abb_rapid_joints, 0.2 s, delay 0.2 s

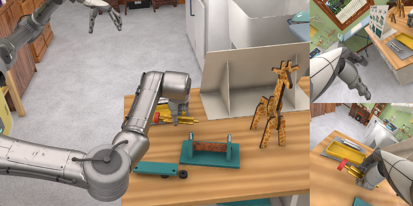R joints 70 35 -57 91 82 -64 -3, 689 13 68, -5 2 -100, 36 93 0, 22, tips 15 31 134, 25 69 135, 7 69 135, -11 47 60. L joints 15 82 22 130 82 -96 40, 490 464 266, 0 0 -100, -100 0 0, 104, tips 9 10 133, 25 -112 135, 6 -113 135, -11 -113 131. Torso joints 643. Camera 510 -903 758, 10 83 -55, 98 -17 -8
T_ROB_R: MoveAbsJ [70.2,35.0,-56.6,90.9,82.4,-63.7,-3.2], vmax, fine, tool0;
T_ROB_R: g_MoveTo 21.8;
T_ROB_R: Set_thumb [15.4,30.9,133.7];
T_ROB_R: Set_index [25.3,68.8,135.3];
T_ROB_R: Set_middle [6.8,69.1,135.1];
T_ROB_R: Set_ring [-10.9,47.0,60.2];
T_ROB_L: MoveAbsJ [15.1,81.7,22.2,129.7,82.0,-95.7,40.0], vmax, fine, tool0;
T_ROB_L: g_MoveTo 103.7;
T_ROB_L: Set_thumb [8.8,9.9,133.1];
T_ROB_L: Set_index [24.9,-112.5,134.8];
T_ROB_L: Set_middle [6.5,-112.6,135.3];
T_ROB_L: Set_ring [-11.4,-113.3,131.3];
Set_torso [642.7];

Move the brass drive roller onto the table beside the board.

T_ROB_R: MoveAbsJ [67.9,33.4,-57.8,89.5,80.1,-61.5,-4.2], vmax, fine, tool0;
T_ROB_R: g_MoveTo 7.0;
T_ROB_R: Set_thumb [14.4,55.0,125.7];
T_ROB_R: Set_index [23.6,55.2,130.8];
T_ROB_R: Set_middle [6.3,58.0,130.9];
T_ROB_R: Set_ring [-10.9,47.1,60.2];
T_ROB_L: MoveAbsJ [15.0,81.7,22.3,129.7,82.0,-95.7,40.0], vmax, fine, tool0;
